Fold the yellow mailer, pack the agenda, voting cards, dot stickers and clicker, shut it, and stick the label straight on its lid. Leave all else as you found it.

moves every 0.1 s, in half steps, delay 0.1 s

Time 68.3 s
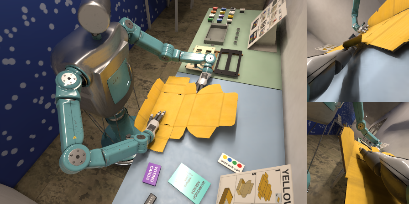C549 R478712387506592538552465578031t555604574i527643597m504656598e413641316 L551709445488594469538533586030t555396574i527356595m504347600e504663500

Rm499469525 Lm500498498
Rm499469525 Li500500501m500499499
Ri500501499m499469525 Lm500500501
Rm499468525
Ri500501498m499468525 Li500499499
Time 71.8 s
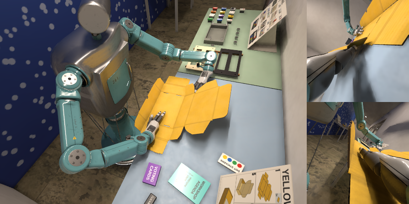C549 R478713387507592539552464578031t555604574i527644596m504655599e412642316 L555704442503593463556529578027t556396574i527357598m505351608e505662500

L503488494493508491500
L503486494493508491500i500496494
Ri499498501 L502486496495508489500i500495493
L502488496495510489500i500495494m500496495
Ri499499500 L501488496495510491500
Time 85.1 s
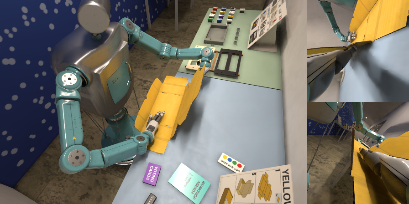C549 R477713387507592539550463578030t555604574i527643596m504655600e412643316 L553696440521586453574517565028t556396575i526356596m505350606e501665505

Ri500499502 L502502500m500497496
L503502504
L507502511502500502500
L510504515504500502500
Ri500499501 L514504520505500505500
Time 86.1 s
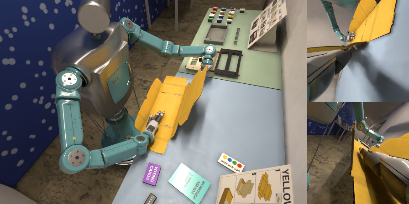C549 R477713387507592539550463578030t555604574i527644597m504655600e412643316 L557697448517590459573516566028t556396575i526356596m505350606e505661506

Ri500500501 L507510521507498505500
L501510522505496507500
Ri500499501 L493512521505496507500
L489512523505494509500
Ri500498502 L491512521505494509500
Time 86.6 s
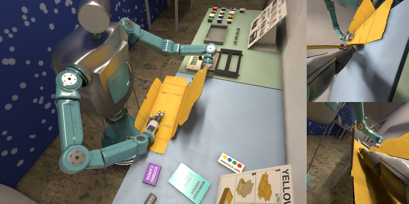C549 R477713387507592539550463578030t555604574i527643597m504655600e412643316 L556700455513592464570517569028t556396575i526356596m505350606e504661509

Ri500499500 L492512519505496509500
Ri500499501 L492510519505496507500
Ri500500499 L489510521505496509500
L489512521503494508500
L490510519503494508500
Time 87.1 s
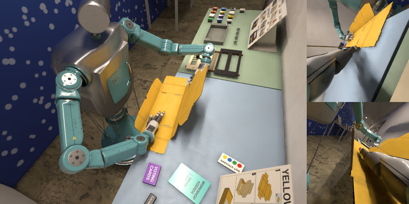C549 R477713387507592539551463578030t555604574i527643598m504655600e412643316 L553702460508595468565519573028t556396575i526356596m505350606e503662512

Ri500500499 L488506517505496507500
Ri500500499 L484502516507496507500
Ri500500498 L482500514505494507500
Ri500500498 L480498514505494507500
Ri500500498 L478498511505494507500
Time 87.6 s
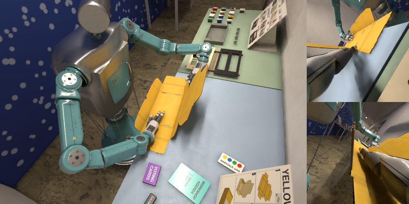C549 R477713387507592539550463578030t555604574i527643597m504655600e412643316 L549703465504596473561519577028t556396575i526356597m505350606e500663516

Ri500501497 L477498509505496509500i501500500
Ri500501496 L477498509505496509500
Ri500502495 L477498507507494509500i502500500
Ri500502494 L475496507507494507500
Ri500500499 L475496505505494507500
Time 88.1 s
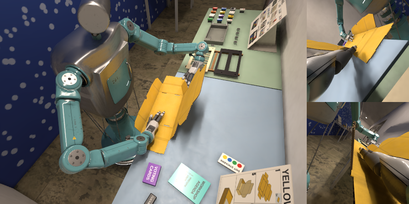C549 R477713387507592539550463578031t555604574i527645593m504655600e412643316 L542702468498598479555519582028t556396575i526357597m505350606e495666521

Ri500500501 L473496503505494509500
Ri500498505 L474496501505492509500i502499499
Ri500500502 L474496501505492507500
Ri500498503 L476496501505490507500i502499499
L476496499503490506500
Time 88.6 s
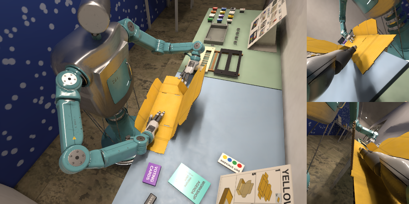C549 R477713387507592539550463578031t555604574i527645595m504655600e412643316 L535700468494598483548518586028t556396575i527357597m505350606e491667525

L476496495503490504500
L475498493504490502500
L475496493504490502500
L475496493502488502500
L475496489502488502500
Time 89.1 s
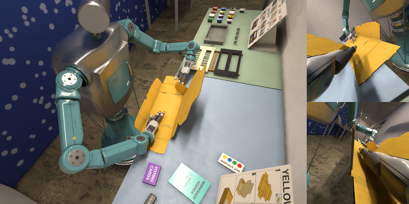C549 R477713387507592539551463578030t555604574i527644596m504655600e412643316 L527699467493599486537516592028t556396575i528357597m504350606e484670529

L475496487504488502500i500500499
Ri500499502 L478496483504488502500i499500500m500496494
L478496483502486502500m501496494
L478496483502486502500m501495493
L480498481502486502500m501495492e478514497
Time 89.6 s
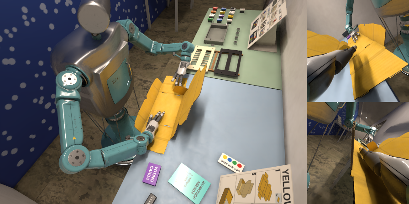C549 R477713387507592539550463578031t555604574i527644597m504655600e412643316 L522698464493599487526514596028t556396575i527356596m504350607e480672531

Ri500498502 L482500480502486502500m501495492
L482500480501484504500m501495492
L485500478501484504500m501496492
Ri500499500 L485504474502484502500
Ri500499501 L487504472502484502500m500500496
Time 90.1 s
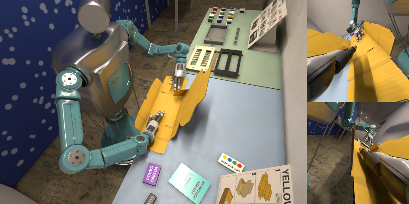C549 R477713387507592539551463578030t555604574i527644597m504655600e412643316 L516698458492599488510513599030t556396575i527356597m505346600e474675530

L489504472502484502500m499499495
L493504473501484504500m499499497
L495506475501484504500m499499498
L499506478502486502500m499499500
L500504484502490502500m499499501
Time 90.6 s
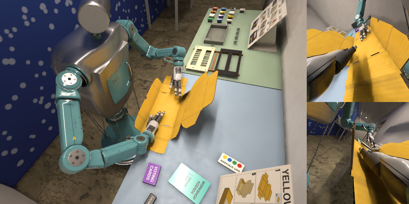C549 R477713387507592539551463578030t555604574i527644596m504655600e412643316 L514699452491599488495512599030t556396575i527356597m505346596e471678527

Rm496466525 L501502490m499500502
hold
Lm500501502
Ri500498502 Lm500501502
Lm500501502
Lm500501503
